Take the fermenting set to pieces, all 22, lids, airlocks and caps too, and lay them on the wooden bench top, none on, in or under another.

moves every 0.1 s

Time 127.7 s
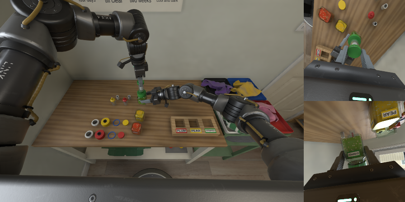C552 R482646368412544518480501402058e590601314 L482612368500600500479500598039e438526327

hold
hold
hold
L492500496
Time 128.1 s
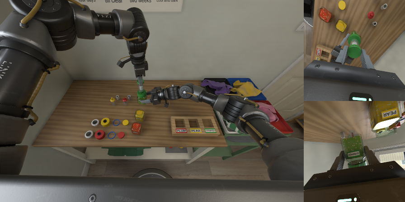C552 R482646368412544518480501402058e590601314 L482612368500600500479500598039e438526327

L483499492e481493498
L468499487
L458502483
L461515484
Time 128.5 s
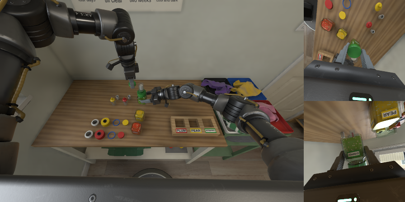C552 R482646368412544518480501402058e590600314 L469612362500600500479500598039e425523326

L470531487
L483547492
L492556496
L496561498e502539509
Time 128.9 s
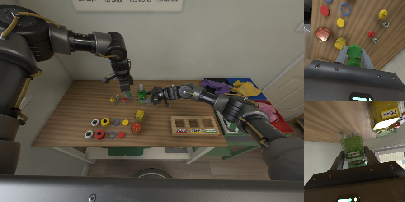C552 R482646368412544518480501402058e589600314 L462632359500600499479501598039e416534327

L495560498e503537507
L493561497
L493559496
L492557496
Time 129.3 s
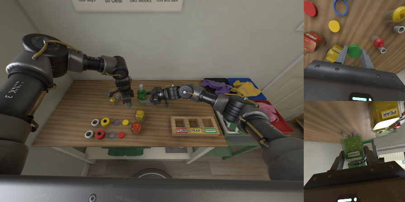C552 R483646368412545518480501402058e590600314 L460656358500600499479501598039e417551330

L491552496
L492540497
L495529497
L498517499
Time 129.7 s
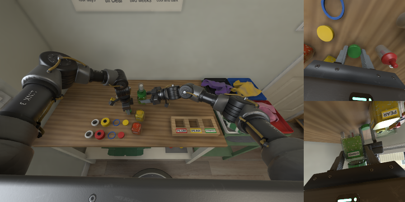C552 R483646368412544518480500402058e590600314 L457671357500600500479501598039e417563329

L500509499501500500514
L501503500500500500511
hold
hold
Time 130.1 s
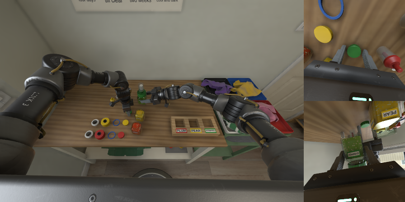C552 R482646368412544518480501402058e590600314 L457674357500600500479500598050e418566329

hold
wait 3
L500494499e501491501
L500488499e499488501
L501477500501500498500
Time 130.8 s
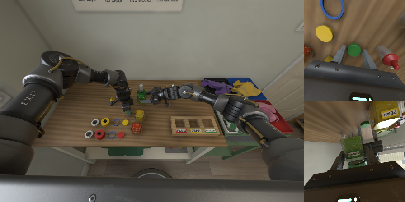C552 R482646368412544518480500402058e590600314 L457671357500600500479500598050e418563329

L501470500502500494504
L502466501505500484500
L503467501507499475500
L504467502508498468500
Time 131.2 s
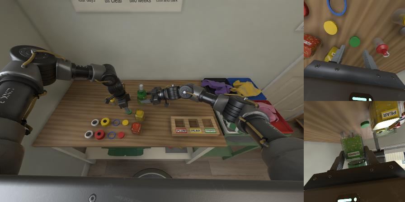C552 R482646368412544518480500402058e589601314 L458659358519598506478498598054e401557325

L505465502509498465500e426508463
L505464502510498463500e431516457
L506463502511499463500e442522457
L505463502511498463500
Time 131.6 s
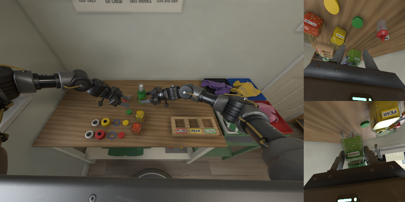C552 R483646368412544518480501402058e590601314 L460645359563576519474497597054e374563310

L505463502510498463500
L507463505510498462500
L511466507511498462500
L517476509511498462500
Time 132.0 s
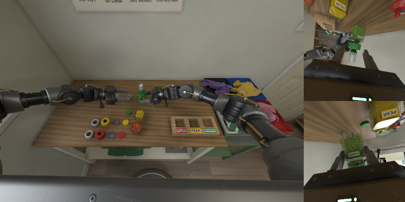C552 R483646368412545518480501402058e590600314 L464630361590533529470497595054e364576297

L522486510511498462500
L525495510511498463500e538570499
L522500508510498466500
L517503504508498474500
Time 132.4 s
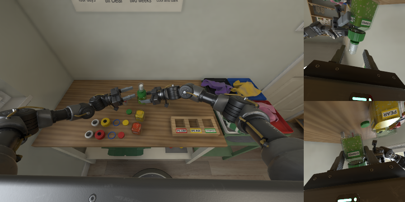C552 R483646368412545518480501402058e590601314 L472626365593482532468499595054e377601296

L511504502505498483500
R500499499500500501500 L506501501503499491500
hold
R500499500
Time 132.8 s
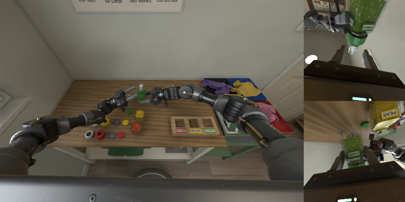C552 R483646368412544518480500402058e589601314 L475627366589466531466499594054e386612295

hold
hold
L505499501
L510497502499500499500
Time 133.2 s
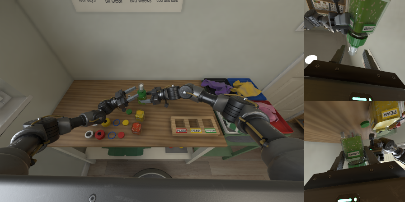C552 R483646368412544518480500402058e590601314 L476627366589466532466499594054e386613295

L516494505
L520493506
L519493506
L514496504
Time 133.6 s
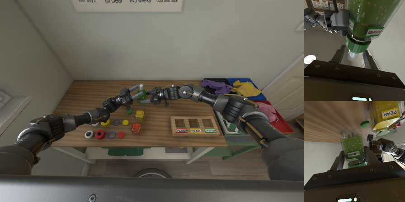C552 R482646368412544518480500402058e589601314 L483624368588466532466500594054e390613298

L507497502
hold
hold
L500500499500500500469
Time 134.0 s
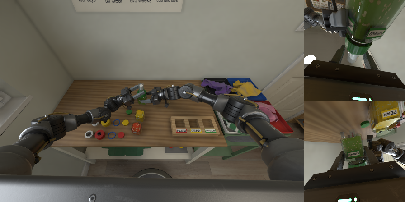C552 R483646368412544518480500402058e590601314 L485624369588466532466501594054e392613298

hold
hold
hold
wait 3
L500498500
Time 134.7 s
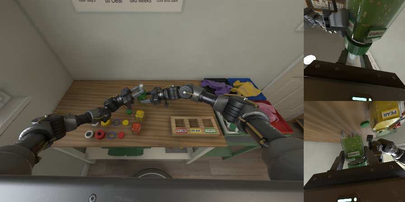C552 R483646368412544518480500402058e590601314 L485624369588466532466501594033e392613298

L500495500
L500490500
L500485499
L500485499
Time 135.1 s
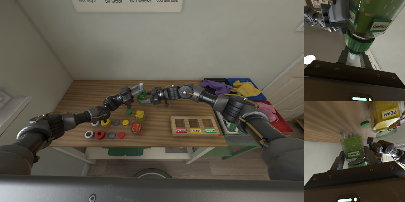C552 R483646368412544518480500402058e590601314 L485621369588466532466501594033e390611299

L500488499
L500493500
hold
hold
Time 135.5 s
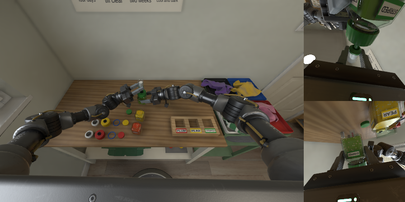C552 R483646368412544518480500402058e590601314 L485618369588466532466501594033e388609299

hold
L493498496
L483497493
L467497490501500501500e475489490
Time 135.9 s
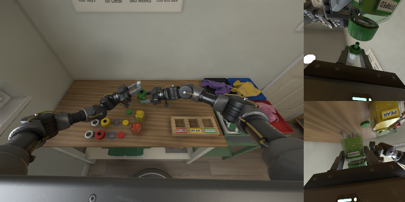C552 R482646368412544518480500402058e589601314 L480617367588466532466501594033e385609298

L455498489503500503500
L448504496507500509500
L448511505512499515500
L448518514516498521500
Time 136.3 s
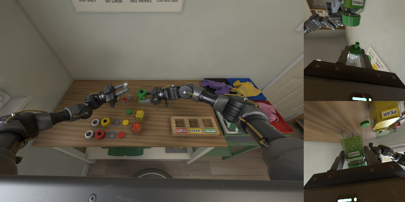C552 R483646368412544518480500402058e590601314 L460619367592476530466484593033e374601293

L449522520518497525500
L448524523520497527500
L447524524520497528500
L447524523519496527500
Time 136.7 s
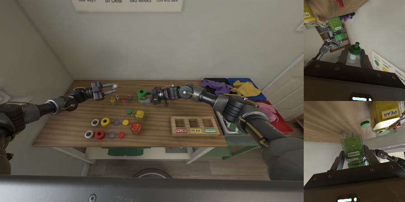C552 R483646368412544518480500402058e590601314 L441628374595500530473453584033e368590295

L446523524520496527500
L447524524519497527500
L446524525520496528500
L448527523519496527500e506492510
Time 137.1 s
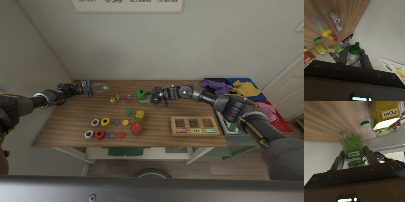C552 R483646368412544518480500402058e590601314 L416639385587528540496423563033e368583298

L450532521520496527500e510500510
L455539518520497527500
L460545514520496527500
L469545510518497526500
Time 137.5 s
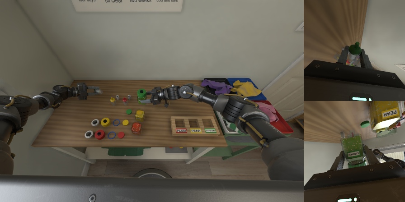C552 R483646368412544518480500402058e590601314 L398655392571546553526412540033e373587301

L478537507517497525500
L489527504516498524500e495492499
L498516500515499523500e488480498
L504508497513499523500e484476496
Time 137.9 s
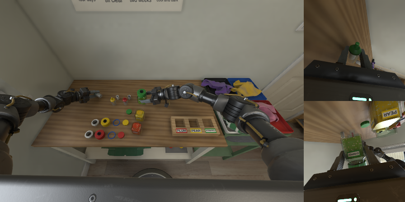C552 R482646368412544518480500402058e590601314 L394665393553553566554419522033e372585301

L505503495512499523500e485479495
L506501495512500523500e487484492
L506499496513501523500e490493492
L507498496513500522500e492500491
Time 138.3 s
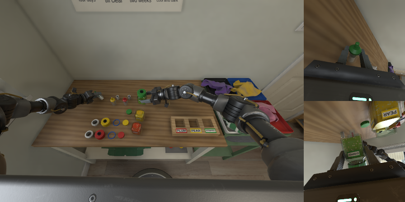C552 R483646368412544518480500402058e590601314 L396665392535555575578438510033e367579298

L507498496513500522500e493505490
L507498496513500522500e497508494
L506498496513500522500e501510498
L507499496513500522500e503514497
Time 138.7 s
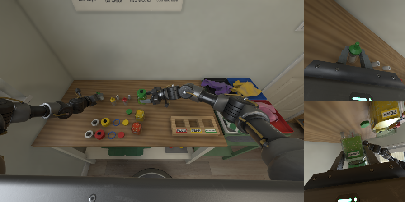C552 R482646368412544518480500402058e590601314 L399665391520551584592460502033e365581296

L507500496513500522500e505518497
L506501496513500522500
L506501496512500520500
L505500497509500516500
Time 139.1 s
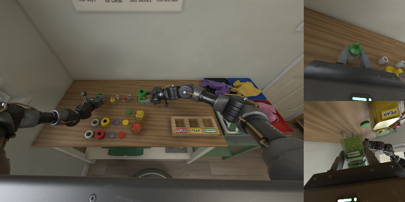C552 R483646368412544518480500402058e590601314 L401665389507540592599490497033e368588296

L503500498506500510500
L502500499504500505500e504509498
hold
hold
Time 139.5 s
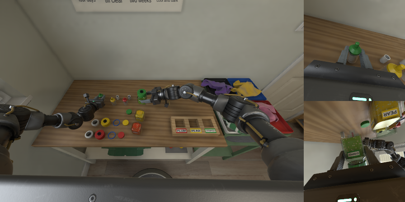C552 R483646368412544518480500402058e590601314 L402665389503534594600499497033e370592296

hold
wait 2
L500496500
L500493500
L500487500
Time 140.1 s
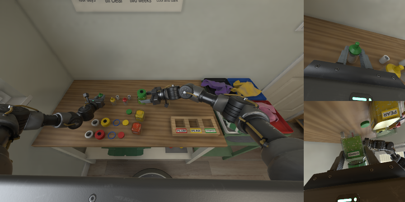C552 R483646368412544518480500402058e590601314 L402664389503535594600499497033e369591296

L500482499
L500479499
L499480497
L495486489
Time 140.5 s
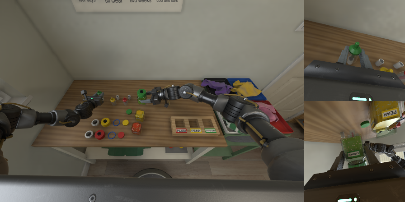C552 R482646368412544518480500402058e589601314 L402657388503535594600499497033e366586294

L492493481
L490503475
L490510474e490509482
L492516479e495514485
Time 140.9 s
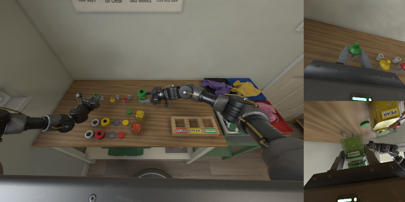C552 R482646368412544518480500402058e590601314 L399657380503535594600499497033e361586288

L495520487
L499519495
L500516499
L500511500
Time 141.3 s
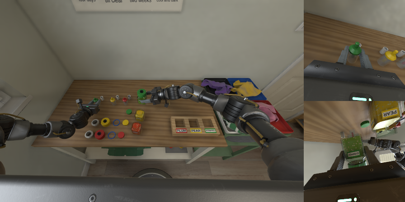C552 R483646368412544518480500402058e590601314 L397664376503535594600499497033e362592286

L500506500500500500517
hold
hold
hold
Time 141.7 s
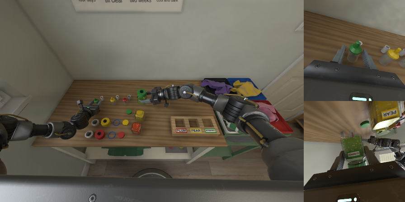C552 R483646368412544518480500402058e590601314 L397666376503534594600499497050e363593287

hold
hold
R500502499 L500497495
R500506499 L500493491
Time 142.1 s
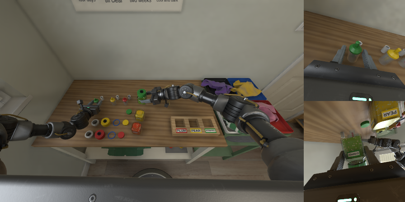C552 R482646368412544518480500402058e589601314 L397665376503535594600499497050e363593286

R500513499 L499488484498500500500
R500518500 L499481481494500501500
R501521500 L499475483487500501500
R501521499 L501469489480500501500e477446492
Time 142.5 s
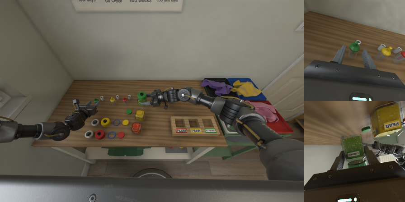C552 R483653368412544518480500402058e587604313 L397659369503543590600500497050e356584282

R501518499 L503469493476501500500e483442498
R500514500 L504471495476501501500e492448505
R501511500 L503475495476500501500
R500510500 L507476496475500501517
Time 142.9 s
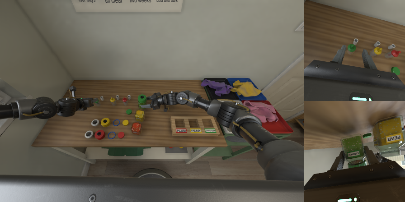C552 R482659368412544518480500402058e585607312 L398649367503565576600499496050e352565283

R500509500 L518477496469500502500e528456545
R500506500 L531479495463500503500e547453562
R501505500 L541480495461499503500e562458568
L547483494462501504500
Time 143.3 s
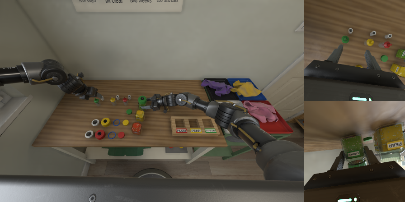C552 R482663368412544518480500402058e583608311 L409640365502593536600499496067e367548303

L551485495468510505500
R500499499 L551489496476522505500
L550494499486537504500
L550498502494549502500
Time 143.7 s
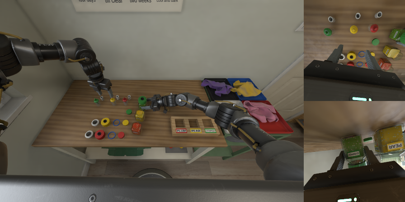C552 R482664368412544518480500402058e583608311 L429635364500600502594501467067e392542320

L550500503498556501500e546490517
R500499500 L551500503500558500500e545489514
L551500504500558500500e547490512
L551501503500558500500
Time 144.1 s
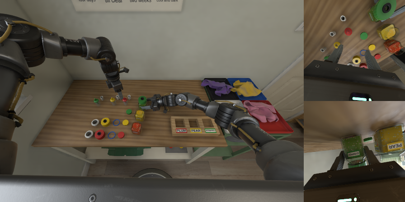C552 R482663368412544518480500402058e583608311 L449635365500600500543500410067e411538327

L550501503500559500500
L549502503500559499500
L547505504500557499500
L544511503500555500500
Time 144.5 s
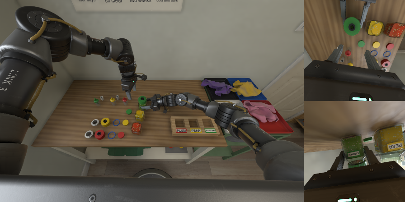C552 R482663368412544518480500402058e583608311 L470637367500600500462500407067e430536329

L537517502501549500500
L528520501501539500500
L516516501500524499500
L507509500500511499500
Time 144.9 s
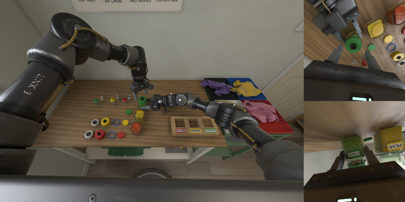C552 R482663368412544518480500402058e583608311 L481644368500600500419500441067e444539329

L501504500
hold
hold
hold
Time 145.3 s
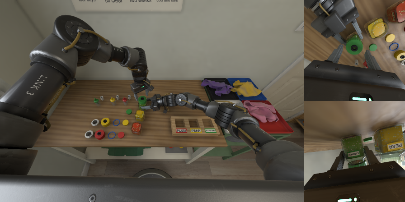C552 R482663368412544518480500402058e583608311 L482645368501600500418501443067e444540330

L500503500
R500500499 L500508500
L501515499500500501500
L501519499
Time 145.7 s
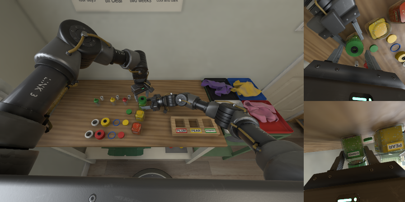C552 R482663368412544518480500402058e583608311 L482649368500600500418500443067e445543330

L501517499
R500500500 L500512500
hold
hold
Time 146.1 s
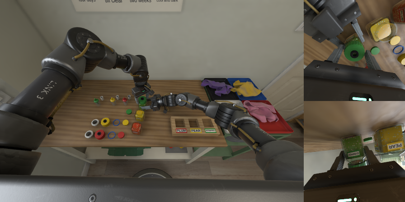C552 R482663368412544518480500402058e583608311 L482653368500600500418500443067e447547330

hold
L500500500500500500480
hold
hold
hold
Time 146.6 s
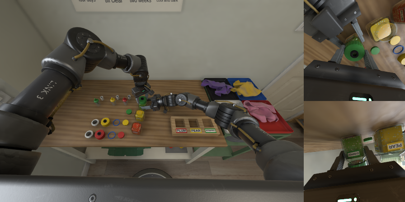C552 R482663368412544518480500402058e583608311 L482653368500600500418500443056e447547330

hold
hold
L500500500500492500500
L500500500500476500500
L501500500500459500500e491514503
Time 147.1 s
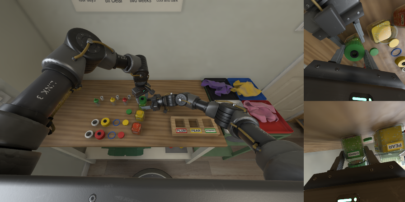C552 R482663368412544518480500402058e583608311 L482653368499600500422500438056e446548330

L501500500500449500500e489521503
L500500500500444500500
L500499499500441499500
L500499499500441499500
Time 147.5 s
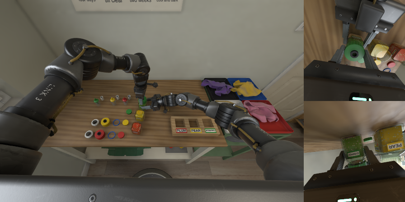C552 R483663368412544518480500402058e583608311 L482653368499600500482500402056e442555331

L500499500500441500500
L500499500500441500500
L501500500500441500500
L500499499500441500500e498505500
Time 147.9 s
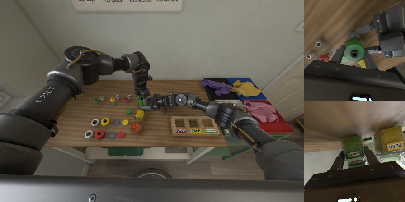C552 R482663368412544518480500402058e583608311 L482653368500600500569500427056e440561331

L500499499500441500500e500500501
L500499500500442500500e499497499
L501499500500441500500e500501500
L501499500500441500500e499500499
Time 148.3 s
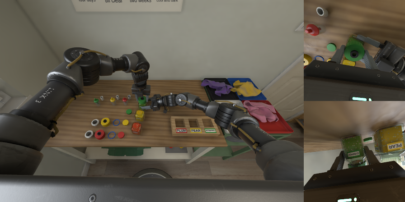C552 R482663368412544518480500402058e583608311 L482653368500600500600500501056e440561331

L500499500500440500500e499499500
L500499500500441500500e500497500
L500499500500441500500e499500500
L500499500500441500500e499500500
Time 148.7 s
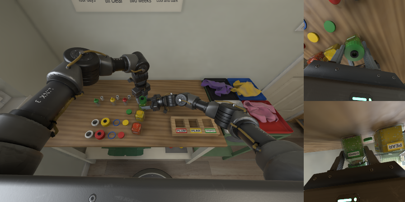C552 R482664368412544518480500402058e583608311 L482653368500600500567500574056e439561331

L500499500500441500500e499501500
L500499500500441500500e501499501
L500499500500442500500e500498500
L500499500500441500500e500499500
